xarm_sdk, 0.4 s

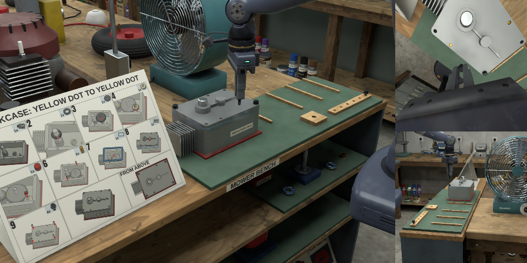R 508 91 172, -1 0 -100, 70 -71 -1, 12. Base. Camera -48 1046 653, 52 -71 -48, -81 -59 0
arm.set_servo_cartesian([508.5, 91.2, 172.2, -179.4, 0.5, 44.6])
arm.set_gripper_position(92)
base.move(0.0, 0.0, 0.0)

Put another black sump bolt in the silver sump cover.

arm.set_servo_cartesian([534.6, 155.8, 169.8, -179.8, -0.1, 52.2])
arm.set_gripper_position(0)
base.move(0.0, 0.1, 0.0)
